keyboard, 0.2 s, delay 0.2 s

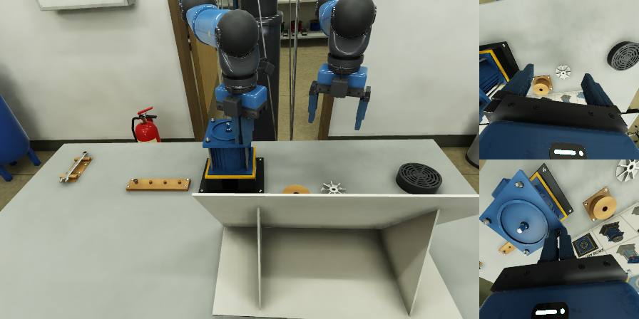R -13 360 524, 0 100 0, 87 0 -49, 9. L 202 355 574, 0 100 0, 92 0 -38, 94. Camera 525, -4 63 78, 100 6 0

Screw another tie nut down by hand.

R> a1 w1 e9 x2
